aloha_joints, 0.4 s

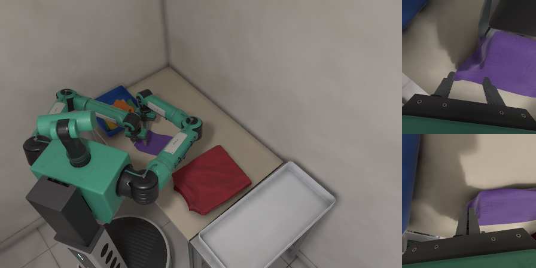R joints 80 10 -93 77 -85 91 59, 565 27 61, -27 -4 -96, 15 -99 0, 2. L joints 77 23 -94 115 -112 88 -79, 467 23 56, 11 2 -99, 15 -99 0, 60. Torso joints 639. Base. Camera -449 -680 1543, 58 21 -79, 34 -94 0
[1.336, 0.404, -1.640, 2.003, -1.951, 1.541, -1.374, 0.55, 1.403, 0.170, -1.631, 1.345, -1.479, 1.589, 1.031, 0.02, 0.639, 0.000, 0.000, 0.000]

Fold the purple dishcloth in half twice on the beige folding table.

[1.359, 0.386, -1.622, 1.996, -1.918, 1.565, -1.372, 0.58, 1.415, 0.188, -1.624, 1.362, -1.470, 1.600, 1.030, 0.01, 0.639, 0.000, 0.000, 0.000]
